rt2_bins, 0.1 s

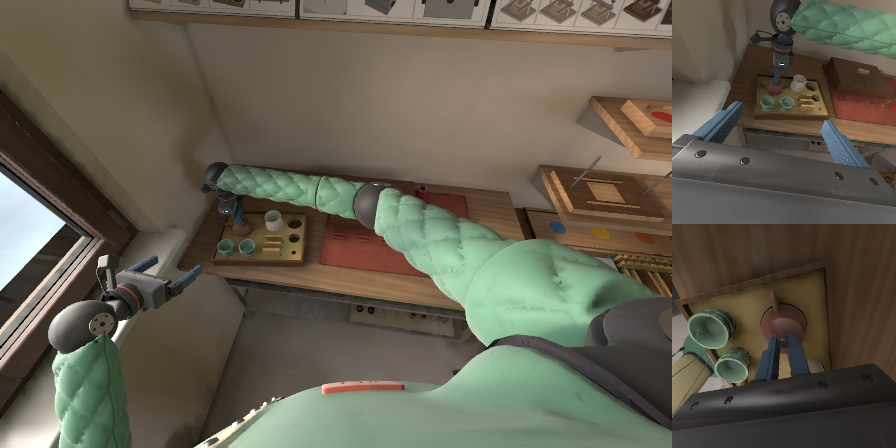R 820 192 93, 0 -1 -100, 97 -24 0, 14. L 532 297 286, 78 -37 -50, -43 -90 0, 110. Base. Head -13 52. Camera 134 -13 868, 59 -14 -79, -22 -97 0

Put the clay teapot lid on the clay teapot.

0 128 128 128 128 128 128 189 128 128 128 128 128 128 0 128 128 128 128 128
